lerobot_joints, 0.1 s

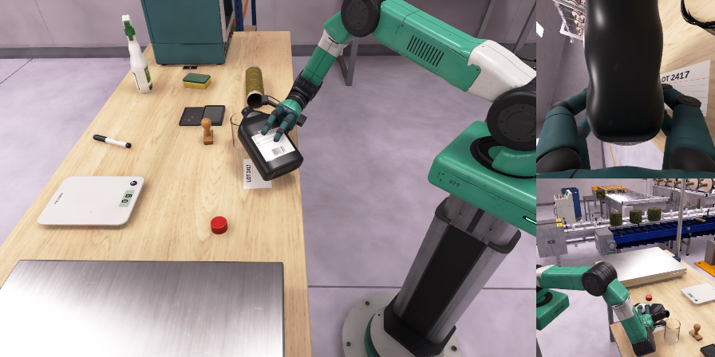R joints 91 70 82 68 88 7, 281 -478 94, 93 30 -20, -8 -37 -93, 50, tips 18 -33 146, 18 33 146, -18 33 146, -18 -32 146. Torso joints 905. Camera 791 68 635, -50 -55 -67, -72 69 -2
{"j1.pos": 91.4, "j2.pos": 69.9, "j3.pos": 82.3, "j4.pos": 67.8, "j5.pos": 88.4, "j6.pos": 7.0, "grip.pos": 39, "thumb_x.pos": 18.2, "thumb_y.pos": -32.5, "thumb_z.pos": 145.9, "index_x.pos": 18.4, "index_y.pos": 33.2, "index_z.pos": 146.3, "middle_x.pos": -18.4, "middle_y.pos": 33.0, "middle_z.pos": 146.4, "ring_x.pos": -18.4, "ring_y.pos": -32.4, "ring_z.pos": 146.0, "t1.pos": 905.0}

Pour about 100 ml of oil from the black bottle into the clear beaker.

{"j1.pos": 91.4, "j2.pos": 70.4, "j3.pos": 82.0, "j4.pos": 68.0, "j5.pos": 89.7, "j6.pos": 9.0, "grip.pos": 28, "thumb_x.pos": 18.2, "thumb_y.pos": 4.4, "thumb_z.pos": 130.9, "index_x.pos": 18.4, "index_y.pos": -17.9, "index_z.pos": 120.3, "middle_x.pos": -18.4, "middle_y.pos": -18.0, "middle_z.pos": 120.4, "ring_x.pos": -18.4, "ring_y.pos": 17.5, "ring_z.pos": 121.0, "t1.pos": 905.3}
